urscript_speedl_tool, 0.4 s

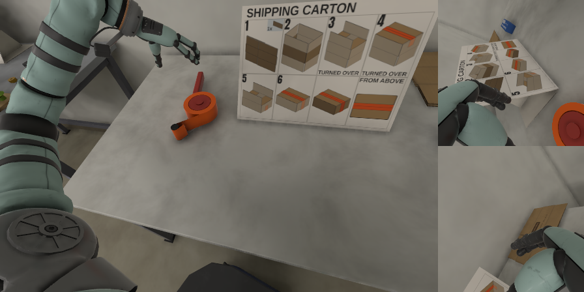R 392 65 157, -30 12 95, 92 29 25, 81, tips 13 -10 103, 18 89 104, 3 90 105. L -139 243 449, 6 94 34, -100 3 8, 81, tips 13 10 103, 18 -89 104, 3 -90 105. Base. Head 29 40. Camera 451, -11 81 58, 99 13 0

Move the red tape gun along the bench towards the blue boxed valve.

speedl(in_tool([0.000, 0.000, 0.000, 0.00, 0.00, 0.00]), a=5) # right
rq_move(0) # right
set_thumb([0.000, 0.000, 0.000]) # right
set_index([0.000, 0.000, 0.000]) # right
set_middle([0.000, 0.000, 0.000]) # right
speedl(in_tool([0.037, 0.036, 0.006, -0.03, 0.17, 0.10]), a=5) # left
rq_move(0) # left
set_thumb([0.000, 0.000, 0.000]) # left
set_index([0.000, 0.000, 0.000]) # left
set_middle([0.000, 0.000, 0.000]) # left
set_base([0.000, 0.000, 0.000])
set_head([0.00, 0.00])
